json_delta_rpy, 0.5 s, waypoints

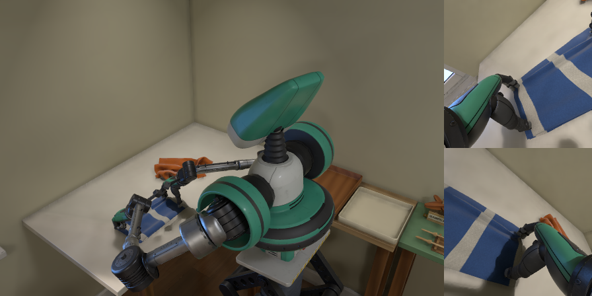R 553 -72 19, 1 0 -100, 100 -10 1, 82, tips 15 -1 124, 24 96 125, 6 95 125, -10 40 66, -21 40 60. L 553 163 19, 1 0 -100, -100 0 -1, 82, tips 15 2 124, 24 -95 125, 7 -95 125, -10 -40 66, -21 -39 59. Base. Camera -424 848 1072, 52 -68 -51, -79 -61 0

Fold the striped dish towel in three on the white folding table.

{"right": {"position": {"x": 0.0, "y": 0.0, "z": -4.3}, "rotation": {"roll": 0.0, "pitch": 0.1, "yaw": 0.0}, "grip": 0.86, "thumb": {"thumb_x": 0.1, "thumb_y": -0.7, "thumb_z": -0.5}, "index": {"index_x": 0.0, "index_y": -1.0, "index_z": 1.0}, "middle": {"middle_x": -0.1, "middle_y": 0.0, "middle_z": -0.1}, "ring": {"ring_x": -0.1, "ring_y": 0.8, "ring_z": -0.5}, "little": {"little_x": 0.0, "little_y": 0.1, "little_z": -0.5}}, "left": {"position": {"x": 0.0, "y": 0.0, "z": -4.7}, "rotation": {"roll": 0.0, "pitch": 0.1, "yaw": 0.0}, "thumb": {"thumb_x": -0.4, "thumb_y": 0.7, "thumb_z": -0.1}, "index": {"index_x": 0.0, "index_y": 0.3, "index_z": 0.1}, "middle": {"middle_x": -1.0, "middle_y": 0.0, "middle_z": -0.2}, "little": {"little_x": 0.2, "little_y": 0.1, "little_z": 0.0}}, "base": {"forward": -0.2, "left": 0.0, "turn_left": 0.0}}
